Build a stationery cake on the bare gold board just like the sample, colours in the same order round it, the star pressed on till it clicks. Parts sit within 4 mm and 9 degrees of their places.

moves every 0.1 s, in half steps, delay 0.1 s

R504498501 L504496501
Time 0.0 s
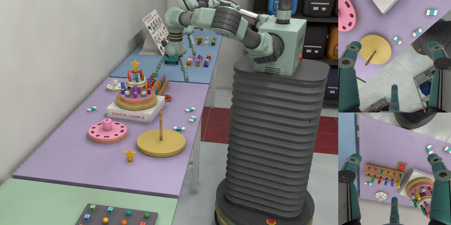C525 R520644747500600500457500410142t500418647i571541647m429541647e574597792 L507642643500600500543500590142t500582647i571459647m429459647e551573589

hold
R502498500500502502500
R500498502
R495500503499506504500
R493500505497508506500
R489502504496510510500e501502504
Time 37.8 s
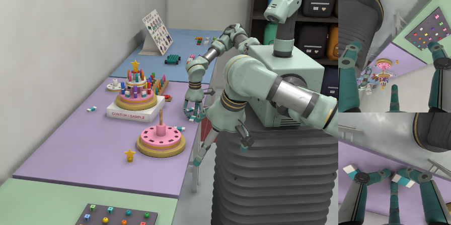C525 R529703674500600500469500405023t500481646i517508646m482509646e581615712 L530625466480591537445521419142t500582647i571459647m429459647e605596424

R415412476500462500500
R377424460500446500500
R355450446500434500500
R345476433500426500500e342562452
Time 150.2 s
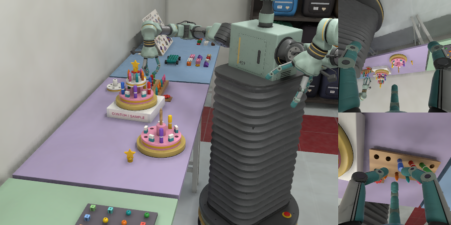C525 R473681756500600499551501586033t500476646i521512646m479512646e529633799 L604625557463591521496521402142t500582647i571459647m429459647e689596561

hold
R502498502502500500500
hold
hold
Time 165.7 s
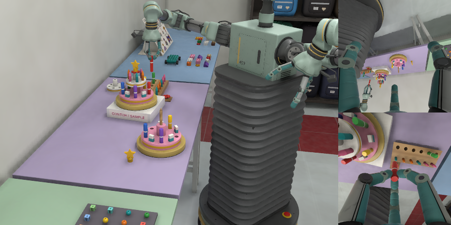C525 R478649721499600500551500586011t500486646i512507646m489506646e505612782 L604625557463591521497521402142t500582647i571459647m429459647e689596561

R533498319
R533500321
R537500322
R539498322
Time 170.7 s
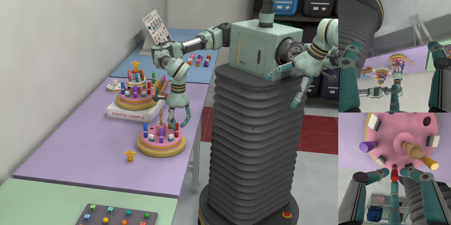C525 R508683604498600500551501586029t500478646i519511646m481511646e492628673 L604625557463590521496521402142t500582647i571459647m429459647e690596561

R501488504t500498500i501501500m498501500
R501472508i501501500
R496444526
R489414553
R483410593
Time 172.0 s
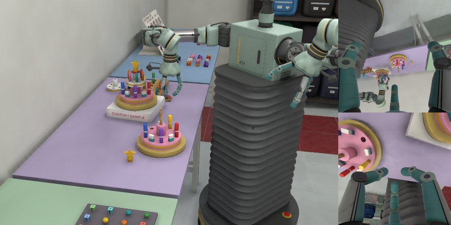C525 R499667657498600499551502586032t500476646i521512646m479512646e480619728 L604625557463590521496521402142t500582647i571459647m429459647e690596561

R468500677
R467500679500500498500
R468502677
R470506677
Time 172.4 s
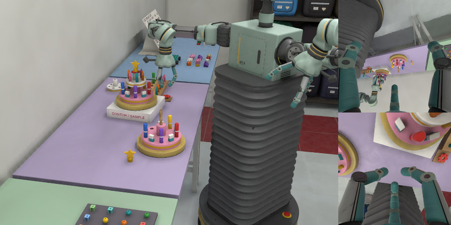C525 R492667690499600499551502586032t500476646i521512646m479512646e489618760 L604625557463590521496521402142t500582647i571459647m429459647e689596561

R470512677
R470520677502500498500
R468528677
R468534675
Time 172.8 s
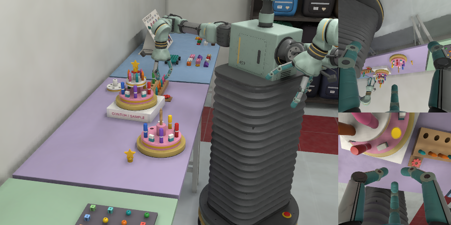C525 R488669716499600499551501586032t500476646i521512646m479512646e509616787 L604625557463590521496521402142t500582647i571459647m429459647e689596561

R468540675
R470542677
R470542677e601482555
R470536673e586488542
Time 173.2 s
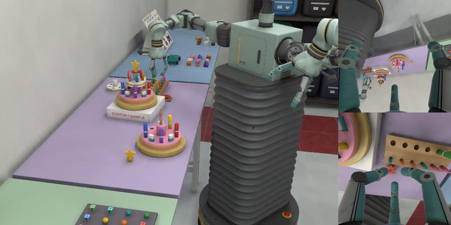C525 R482676746500600499551501586032t500476646i521512646m479512646e530613801 L604625557463590521496521402142t500582647i571459647m429459647e689596561

R471530668e568490529
R475520644e549494520
R483514609
R489506567
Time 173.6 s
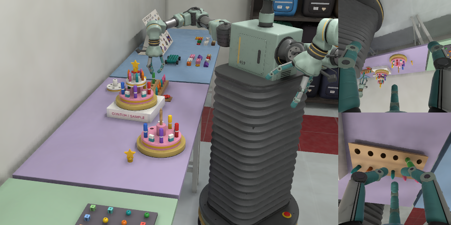C525 R477682772500600499551501586032t500476646i521512646m479512646e540612805 L604625557463591521496521402142t500582647i571459647m429459647e689596561

hold
hold
hold
hold
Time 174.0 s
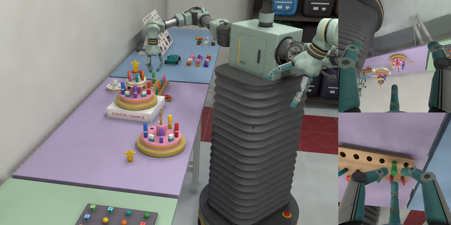C525 R476683778500600500551500586032t500476646i521512646m479512646e540612805 L604625557463591521496521402142t500582647i571459647m429459647e689596561

hold
hold
R502498498
hold
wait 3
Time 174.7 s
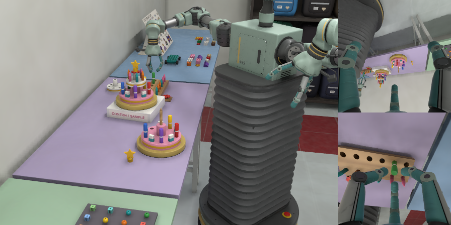C525 R476683778500600500551500586032t500476646i521512646m479512646e540612805 L604625557463591521496521402142t500582647i571459647m429459647e689596561

R504512499500500498500
R504528499
R504534499
R502530500
R502518500
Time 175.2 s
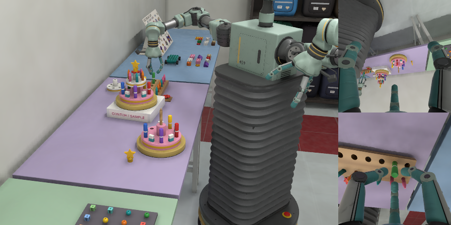C525 R477688778501600500551500586032t500476646i521512646m479512646e539612805 L604625557463591521496521402142t500582647i571459647m429459647e689596561

hold
hold
Rt500503500i497498500m503498500
Rt500504500i496498500m504498500
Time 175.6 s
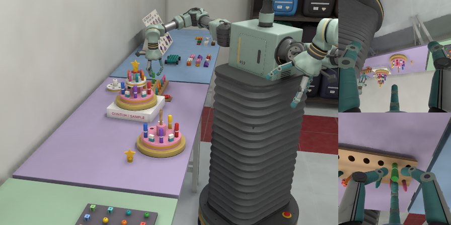C525 R477689778501600500551500586031t500476646i520512647m479512646e539613805 L604625557463591521497521402142t500582647i571459647m429459647e689596561

Rt500504500i496498500m504498500
Rt500504500i496497500m504498500
Rt500504500i496497500m504497500
Rt500504500i496497500m504497500
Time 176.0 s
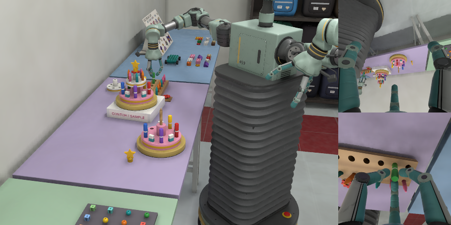C525 R477689778500600500551500586020t500482646i515509647m484509647e539613805 L604625557463591521496521402142t500582647i571459647m429459647e689596561

Rt500504500i495498500m504497500
Rt500504500i495498500m504498500
Rt500501500i499499499m501500499
Rt500505497i493495495m508496495
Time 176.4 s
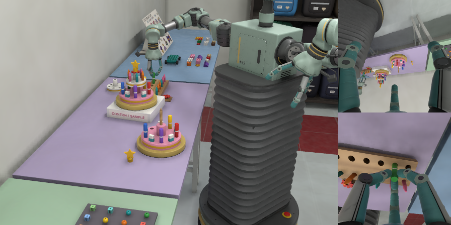C525 R477689778500600500551500586014t500485647i513507647m487508647e539613805 L604625557463591521496521402142t500582647i571459647m429459647e689596561

Rt500510494i486492491m514492491
Rt500513493i482490489m518490489
Ri483491490m517491490
hold
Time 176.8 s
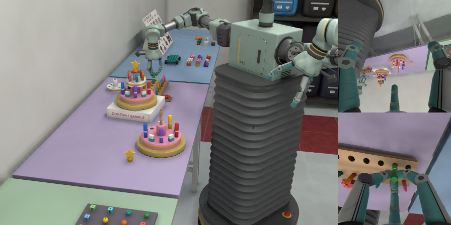C525 R477689778500600500551500586011t500486645i511506646m488507646e539613805 L604625557463591521496521402142t500582647i571459647m429459647e689596561

hold
R502478500
R502454498
R504414488
R509382471e502478498
R517372434e491480494
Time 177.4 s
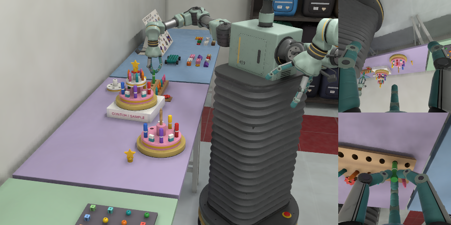C525 R477680777500600500551500586011t500486645i511506646m488507646e540610805 L604625557463591521497521402142t500582647i571459647m429459647e689596561

R525384393e470490487
R529422355e441502476
R531458333e415518464
R530484325
